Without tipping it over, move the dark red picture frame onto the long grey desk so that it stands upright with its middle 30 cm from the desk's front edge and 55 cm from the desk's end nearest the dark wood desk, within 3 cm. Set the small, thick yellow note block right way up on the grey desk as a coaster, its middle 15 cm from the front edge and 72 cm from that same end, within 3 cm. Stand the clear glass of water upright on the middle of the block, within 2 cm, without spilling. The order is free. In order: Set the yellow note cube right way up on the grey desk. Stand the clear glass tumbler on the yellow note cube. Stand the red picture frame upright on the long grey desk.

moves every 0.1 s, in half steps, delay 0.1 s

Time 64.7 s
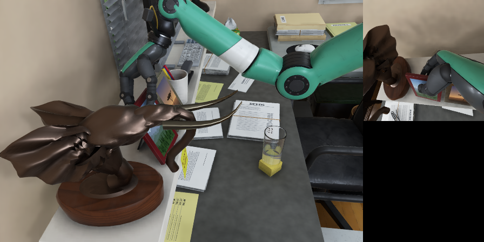C538 R470606401511572432412539528025t522535654i529582655m506580655

Rt500505500i500494500m500494500
Rt500505500i500494500m500494500
Rt500505500i500494500m500494500
Rt500506500i500494500m500497500
Rt500501499i500494499m500500499
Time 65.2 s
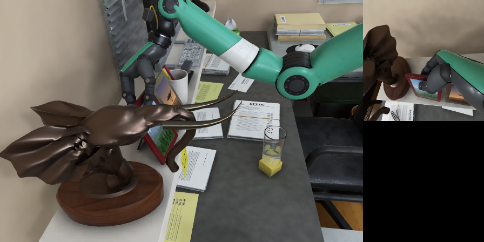C538 R470606401511572432412539528011t522541654i529573655m506572655

Rt500503499i500498499m500497499
Rt500509497i500495498m500495498
Rt501517495i500492497m500493498
Rt502521494i500488496m500493497
hold
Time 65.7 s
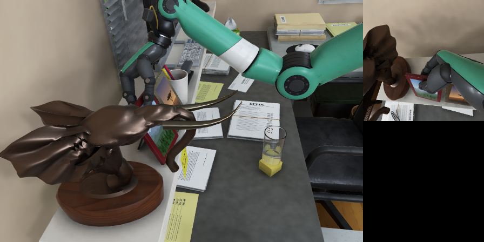C538 R470606401511572432412539528008t521543653i530571655m506571655

Rt502519494m501493497
hold
hold
R502498501
R502496501
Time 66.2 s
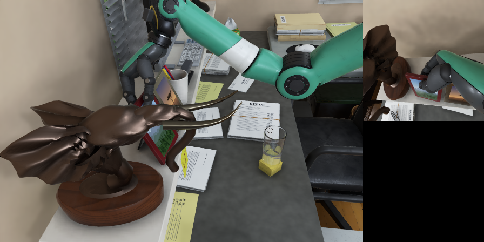C538 R470606401511573432412539528007t522543654i530570655m506571655

R503492500
R504488498
R504484498500500503500
R504482498
R504482498502498501500
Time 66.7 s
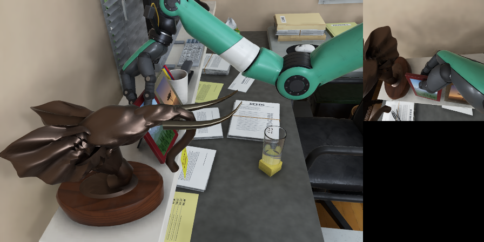C538 R470604400510573432412538528007t522543654i530570655m506571655

R504484498502498501500
R502490497
R501494498
hold
hold
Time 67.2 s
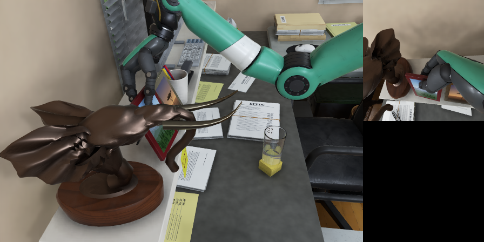C538 R471601400509573433411537528007t522543654i530570655m506571655

hold
hold
R506498499499502502500
R515498497500502503500
R526498495502502504500
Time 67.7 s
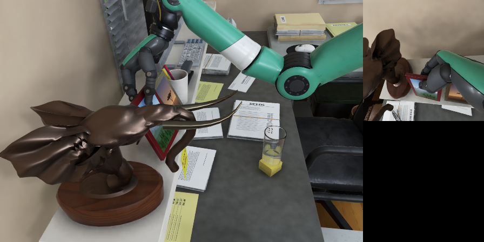C538 R472601400509573433411536528007t522543654i530570655m506571655

R540496493502502507500
R552496492502502507500
R556496492502502507500
R556496492501502506500
R556498492501502506500
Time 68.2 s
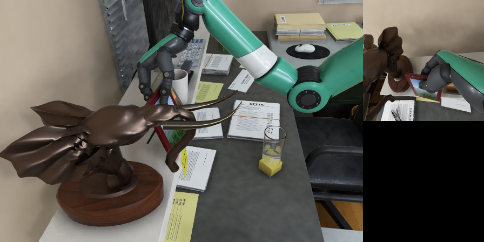C538 R483601398502576434410529532007t522543654i530570655m506571655

R555498494502502504500
R555498494502502504500
R556498492502500504500
R556500492500500503500
R555502497500502503500
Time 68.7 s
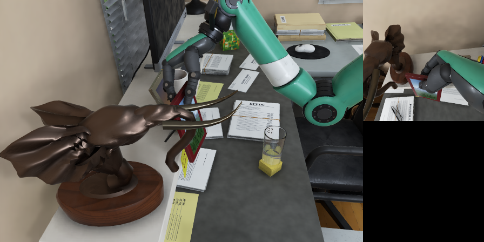C538 R498600396495577436409523535007t522543654i530570655m506571655

R556504500500502503500
R556504500500500503500
R554506501502500501500
R553510503500500500500
R546522505498498499500
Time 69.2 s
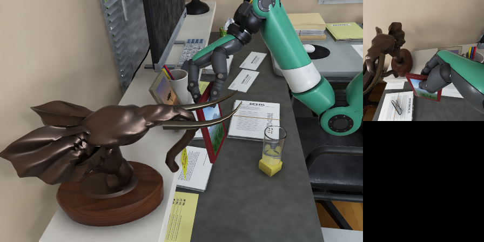C538 R514602395491577437409519537007t522543654i530570655m506571655

R538534506498496496500
R526544505499496494500
R518550503499494494500
R515554504498494493500
R514554505498496493500
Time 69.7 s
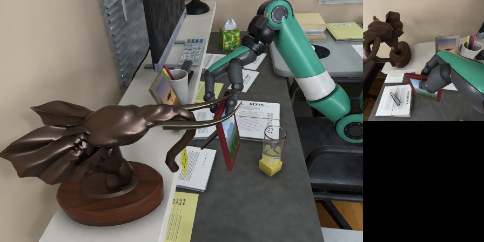C538 R523612396495577436409522534007t522544654i530570655m506571655

R511554506498496493500
R506554505499496494500
R503552502499496494500t503519494
R503554502498496493500
R501554506498496493500
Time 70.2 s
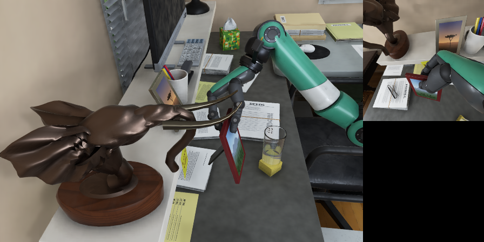C538 R526627397502576435409528530007t522544654i530570655m506571655

R501556506498496493500
R499556504499496492500
R499554504499496492500
R498550503498496493500
R499550504499496494500
